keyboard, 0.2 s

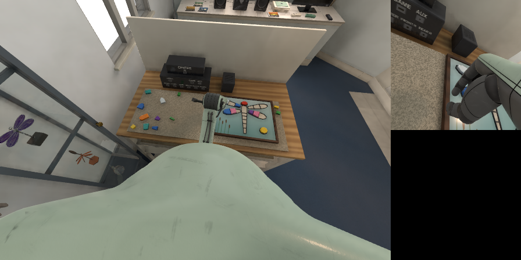R 120 663 487, 1 100 1, 50 -1 86, 6, tips 20 38 148, 21 73 149, 8 53 88, -13 49 78. Camera 747, 0 88 47, 100 0 0

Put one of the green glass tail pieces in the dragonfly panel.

> a58 s8 e1 x6 thumb 0 3 0 index 0 -3 -1 middle 0 0 -2 ring 0 0 -2
